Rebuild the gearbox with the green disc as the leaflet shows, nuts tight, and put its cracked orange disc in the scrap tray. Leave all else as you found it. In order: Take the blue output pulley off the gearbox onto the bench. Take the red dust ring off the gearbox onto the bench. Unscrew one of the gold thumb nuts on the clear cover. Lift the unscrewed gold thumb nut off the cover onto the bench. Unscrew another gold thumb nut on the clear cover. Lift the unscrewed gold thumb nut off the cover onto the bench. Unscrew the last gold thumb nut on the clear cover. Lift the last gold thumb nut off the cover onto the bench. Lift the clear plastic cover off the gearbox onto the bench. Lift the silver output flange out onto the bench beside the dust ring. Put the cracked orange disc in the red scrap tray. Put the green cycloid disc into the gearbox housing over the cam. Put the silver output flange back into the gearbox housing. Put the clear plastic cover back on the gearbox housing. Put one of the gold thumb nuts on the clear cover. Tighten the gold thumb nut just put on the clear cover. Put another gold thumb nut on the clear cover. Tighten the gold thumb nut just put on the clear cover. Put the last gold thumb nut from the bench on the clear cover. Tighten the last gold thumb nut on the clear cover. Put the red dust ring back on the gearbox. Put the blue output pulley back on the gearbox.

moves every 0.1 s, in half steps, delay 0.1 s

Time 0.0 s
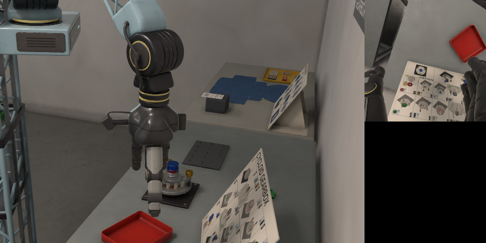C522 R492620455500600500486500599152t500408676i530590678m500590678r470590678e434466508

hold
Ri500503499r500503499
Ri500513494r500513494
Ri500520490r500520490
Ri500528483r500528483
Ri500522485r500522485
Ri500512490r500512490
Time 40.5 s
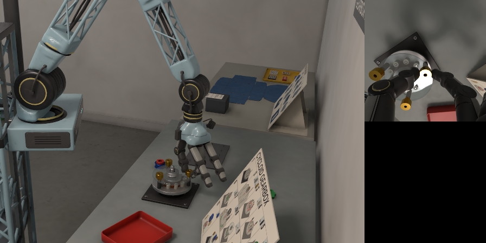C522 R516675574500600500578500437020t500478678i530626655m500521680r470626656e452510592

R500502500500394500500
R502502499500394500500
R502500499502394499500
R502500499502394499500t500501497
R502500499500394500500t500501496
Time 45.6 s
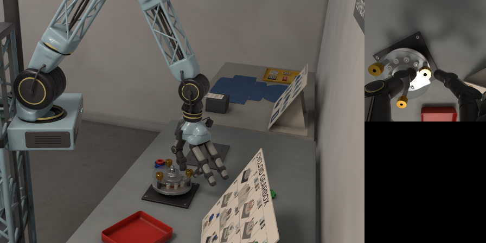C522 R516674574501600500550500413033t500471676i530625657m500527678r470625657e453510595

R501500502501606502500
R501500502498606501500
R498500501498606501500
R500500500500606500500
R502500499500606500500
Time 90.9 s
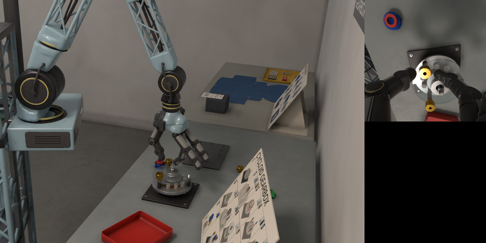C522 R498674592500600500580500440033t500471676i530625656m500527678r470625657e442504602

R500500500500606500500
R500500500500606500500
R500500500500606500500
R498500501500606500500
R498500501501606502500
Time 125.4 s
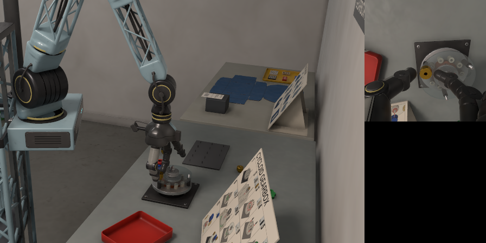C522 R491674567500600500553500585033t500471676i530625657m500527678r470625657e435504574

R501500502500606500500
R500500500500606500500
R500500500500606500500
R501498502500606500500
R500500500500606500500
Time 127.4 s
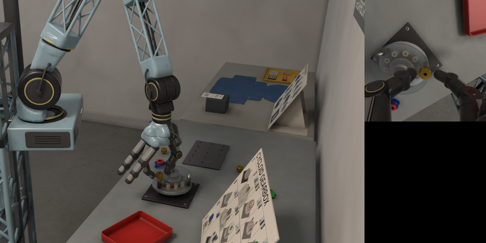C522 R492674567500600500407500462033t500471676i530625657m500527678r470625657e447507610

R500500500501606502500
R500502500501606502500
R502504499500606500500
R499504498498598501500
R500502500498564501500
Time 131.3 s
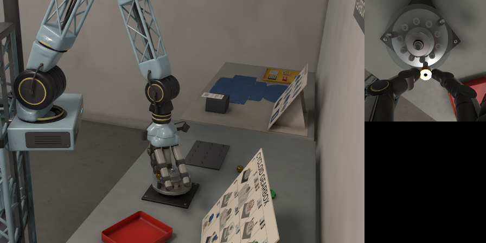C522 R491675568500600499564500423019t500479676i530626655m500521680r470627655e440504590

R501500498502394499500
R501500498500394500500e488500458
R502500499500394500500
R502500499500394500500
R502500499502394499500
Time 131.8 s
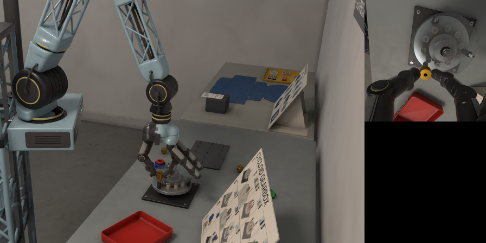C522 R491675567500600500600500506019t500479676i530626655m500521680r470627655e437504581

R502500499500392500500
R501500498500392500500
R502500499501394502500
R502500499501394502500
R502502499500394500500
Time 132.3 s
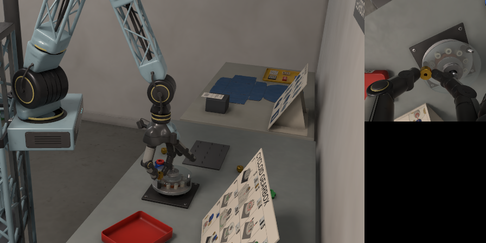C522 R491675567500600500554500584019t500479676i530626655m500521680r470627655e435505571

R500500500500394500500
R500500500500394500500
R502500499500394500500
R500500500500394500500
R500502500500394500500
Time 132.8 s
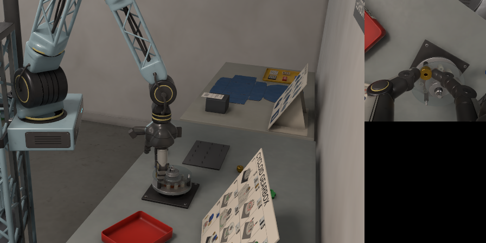C522 R491675567500600500463500593019t500479676i530626655m500521680r470627655e432506562

R500500500500394500500
R500500500500394500500
R500502500500394500500
R500500500500394500500
R500500500500400500500
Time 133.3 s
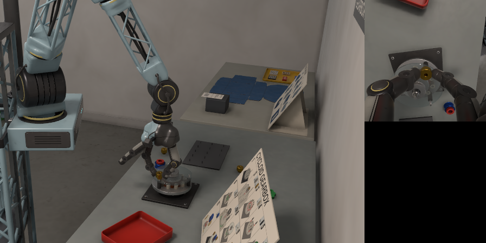C522 R492675567500600500403500525019t500479676i530626655m500521680r470627655e429510549

R500500500500436500500
R500500500500474500500
hold
hold
Rt500501500m500495498r500501499
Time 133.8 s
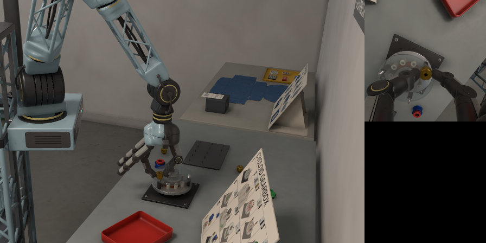C522 R492675568499600500401499487019t500479676i530626655m500521680r470627655e428512545

R498500499499508498500t500501500m500498500
R498498499499542498500t500499500m500501500r500501500
R500498500500580500500
R500498500500604500500m500501500
R500498500500608500500t500500499
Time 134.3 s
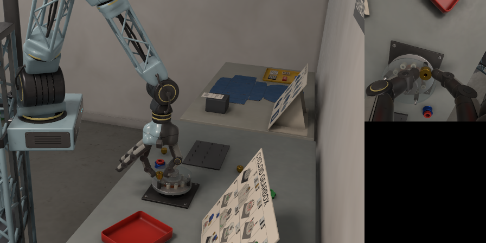C522 R492674567500600500405500533023t500477677i530626655m500523680r470627654e429509552

R500496500500608500500t500497499m500503499
R500498500500606500500t500493500m500506499r500499501
R500500500500606500500t500491500i500499501m500506499r500498502
R498500501500606500500t500495500m500503499
R500498500500606500500t500499500m500500499
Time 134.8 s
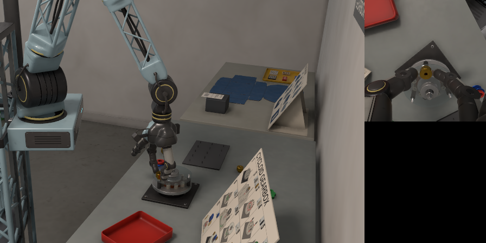C522 R492674567500600500462500593034t500471676i530626656m500528679r470626655e432505564

R500500500500606500500i500499501r500499501
R500500500500606500500m500499499
R498500501501606502500
R498500501500606500500
R500500500500606500500
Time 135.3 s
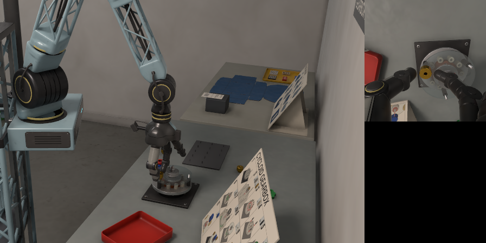C522 R491674567500600500553500585033t500471676i530625657m500527678r470625657e435504574

R500500500500606500500
R500498500500606500500
R500500500500606500500
R501500502500606500500
R500500500501606502500
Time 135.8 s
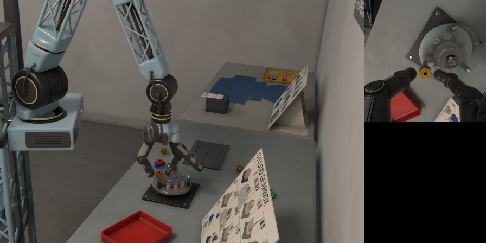C522 R491674567500600500600500498033t500471676i530625657m500527678r470625657e437503582

R500500500501606502500
R500500500500606500500
R501500502498606501500
R501500502498606501500
R501500502500606500500e507502527
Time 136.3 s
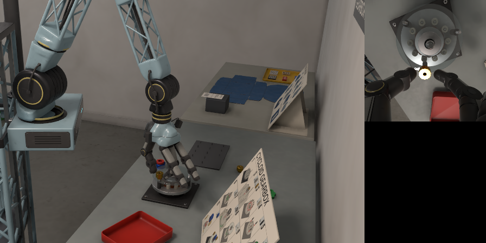C522 R491674567500600500565500424033t500471676i530625657m500527678r470625657e440504591

R500500500500606500500
R499500498500606500500
R501500502500606500500
R501500502500606500500
R500500500500606500500
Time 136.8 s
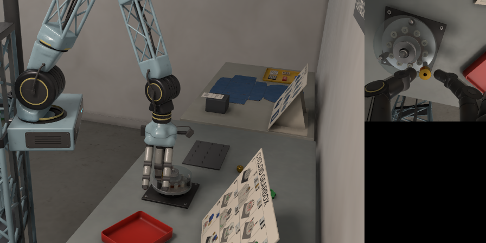C522 R492674568500600500476501403033t500471676i530625657m500527678r470625657e443505599

R500500500498606501500
R500500500499606502500
R500500500500606500500
R500502500500606500500
R500502500500606500500
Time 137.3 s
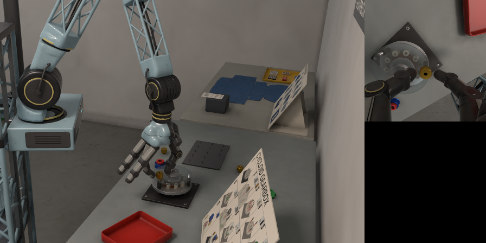C522 R492674567500600500407500462033t500471676i530625657m500527678r470625657e446507609

R500500500500606500500
R500502500500606500500
R499502498501606502500
R500504500501598502500
R500502500498564501500
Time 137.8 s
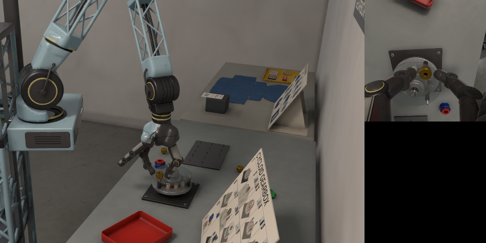C522 R492674567500600500419500559033t500471676i530625657m500527678r470625657e451511621

R500500500498526501500
hold
hold
hold
Rt500508500i500501499m500495501r500502498
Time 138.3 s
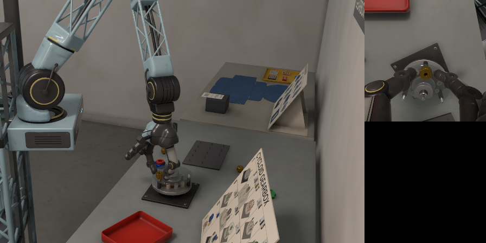C522 R492674567500600500427500568033t500471676i530625657m500527678r470625657e452512624

hold
Rm500495501r500502498
Rt500504500i500501499m500493500r500503497
Rt500504500m500493500
Rt500505499m500493499r500502498
Rt500507498m500492498
Rt500508497m500492498
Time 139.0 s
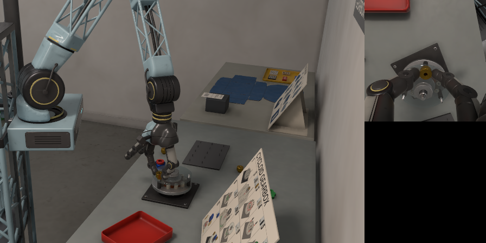C522 R492674567500600500426500568020t500479676i530626655m500522680r470627655e452512624

Rt500509497
Rt500509496
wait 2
R498502501500458500500
R498500501500416500500e482480449
R498500501502394499500
R498500501502392499500
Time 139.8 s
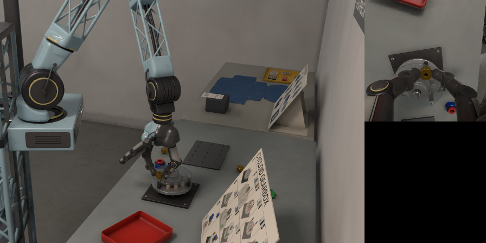C522 R492675567500600500404500528019t500479676i530626655m500522680r470627655e449509616

R499500502499392498500
R498498501499392498500
R498498501500392500500
R498500501500392500500
R498498501500392500500
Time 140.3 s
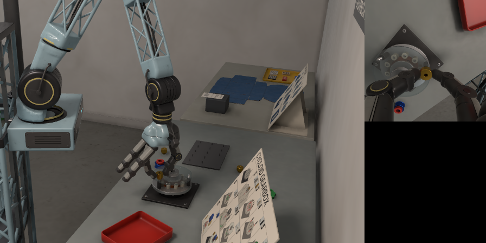C522 R492675568500600500427500432019t500479675i530626655m500522680r470627655e445506605

R498498499500394500500
R499500498500394500500
R499500498502392499500
R499498498502392499500
R499498498502394499500
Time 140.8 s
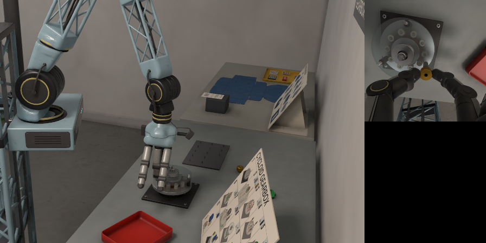C522 R491675568500600500503500400019t500479675i530626655m500522680r470627655e442504596

R499500498500394500500t500500501
R499500498500392500500
R501500498500392500500t500501501
R499500498502394499500t500503500
R500500500502394499500t500506499
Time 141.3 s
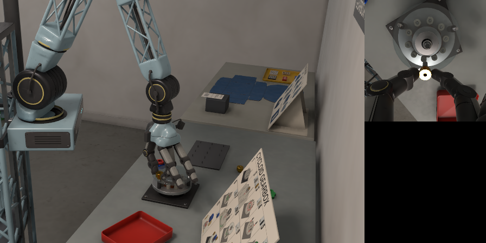C522 R491675567500600500583500444020t500477677i530626655m500520680r470627655e440504587

R500500500502394499500t500508498
R500500500500394500500
R500500500500394500500
R500500500500394500500t500502498
R499500498500394500500t500503497
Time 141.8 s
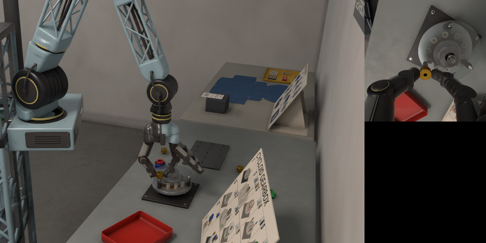C522 R491675567500600500594500534019t500478677i530626655m500521680r470627655e437504579

R500500500500394500500t500504496e488504456
R500500500500394500500t500506496
R499500498502394499500t500508497
R500500500502394499500t500509498
R500498500500392500500
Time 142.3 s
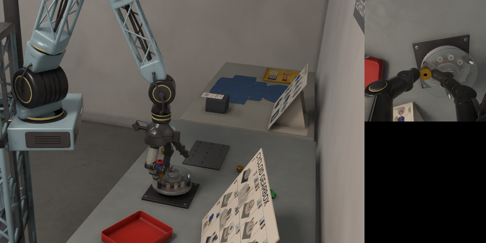C522 R491675567500600500528500596019t500478675i530626655m500521680r470627655e434505568

R500498500500392500500
R500500500500394500500
R500500500500394500500
R500500500500394500500
R498500501500394500500
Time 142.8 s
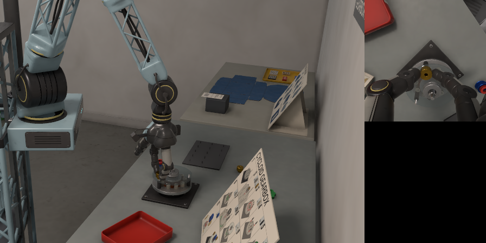C522 R492675567500600500432500573019t500479676i530626655m500522680r470627655e431507558

R498500501500394500500
R498500501500394500500
R498500501500394500500
R498500499500400500500
R499500498500436500500
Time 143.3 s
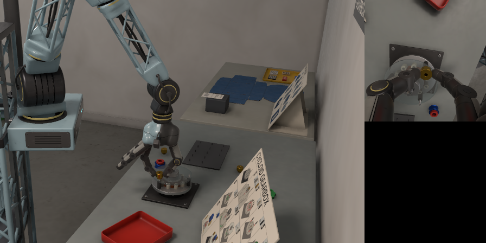C522 R492674568500600500400500491019t500479676i530626655m500522680r470627655e427512545

R499500498500474500500
Rt500500501
hold
Rt500501501
Rt500501500m500497499
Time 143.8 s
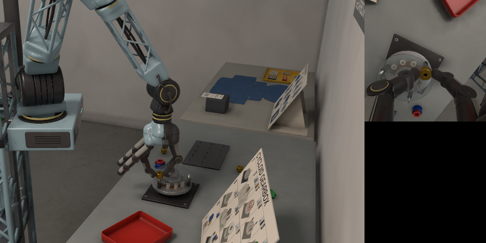C522 R491674567500600500401500486020t500477677i530626655m500521680r470627655e427512543

R500500500t500501499m500501500r500501500
R500498500500524500500r500501500
R500498500500562500500t500500499m500501500
R500498500500592500500t500500499m500501500
R500496500498602501500t500499500m500502500r500499501
R500498500500604500500t500495499m500505499
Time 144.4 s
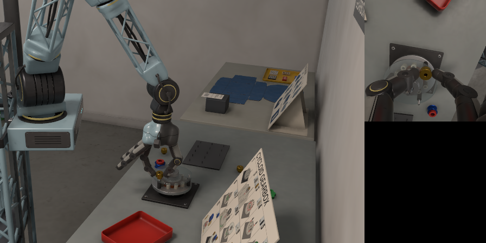C522 R492674567500600500405500531023t500477676i530626655m500523680r470628654e429509552

R500498500500604500500t500492499i500499501m500507498r500499501
R499500498500604500500t500494500m500504499r500498501
R500500500500602500500t500497500m500501499
R500500500500602500500i500499501r500499501
R498500501500602500500
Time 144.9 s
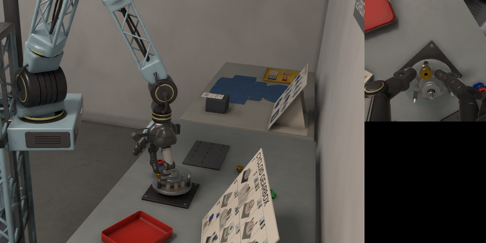C522 R492674567500600500467500594035t500470676i530626656m500528679r470622660e432506563

R498500501500602500500
R500500500501602502500
R500498500501602502500
R500500500500602500500m500499499
R499500502500602500500
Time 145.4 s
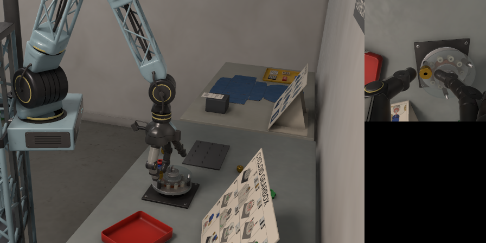C522 R492674567500600500554500584034t500470676i530625657m500528679r470625657e434504573

R498500501500604500500
R500500500500604500500
R500500500500602500500
R501500502501602502500
R500500500501602502500
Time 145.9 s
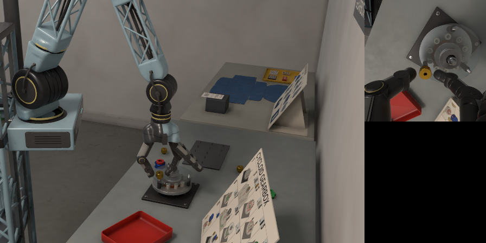C522 R491674567501600500600499509033t500470676i530625657m500527678r470625657e437503581

R500500500500602500500
R500500500498602501500
R501500502498602501500
R501500502500602500500
R500500500500602500500
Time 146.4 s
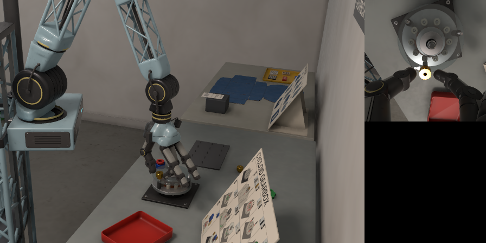C522 R492674567500600500568500427033t500470676i530625657m500527678r470625657e440504590

R500500500500604500500
R500500500500602500500
R500500500500602500500
R500500500500602500500e510504530
R501502502498602501500
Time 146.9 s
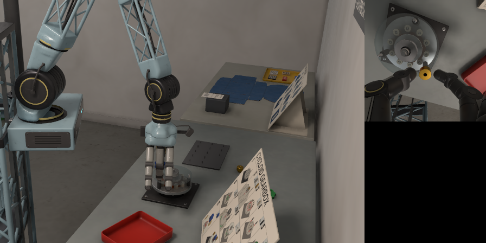C522 R491674567500600500484500401033t500470676i530625657m500527678r470625657e442504598

R500502500499602502500
R500500500500602500500
R502500499500604500500
R500500500500604500500
R500502500500602500500
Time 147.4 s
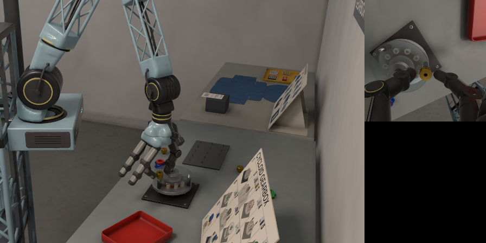C522 R491674567500600500412500453033t500470676i530625657m500527678r470625657e446506607

R500502500500602500500
R499502498500602500500e517514541
R500504500501602502500
R500502500501580502500
R500502500498542501500
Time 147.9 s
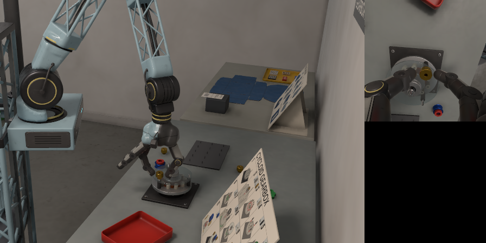C522 R492675567500600500410500544033t500470676i530625657m500527678r470625657e450510618

hold
R498500499500500500500
R500500500
hold
Rt500509500i500501499m500495501r500503497
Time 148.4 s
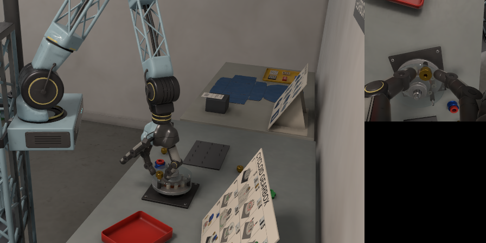C522 R492675567500600500413500549033t500470676i530625657m500527678r470625657e451510619

hold
Rm500495501
Ri500501499m500494500r500503497
Rt500503500m500493500
Rt500505500
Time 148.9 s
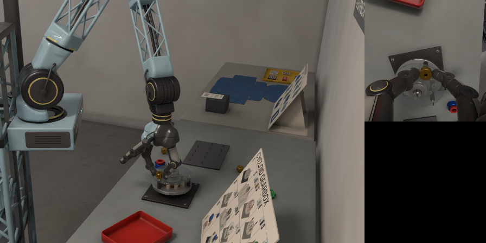C522 R492675567500600500413500549019t500478677i530626655m500521680r470627655e451510619

Rt500506499m500493499
Rt500507499m500491498
Rt500508498m500490497
Rt500508497m500489496
Rt500509496
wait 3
R500500500500460500500
R500500500500420500500
R498500501500398500500
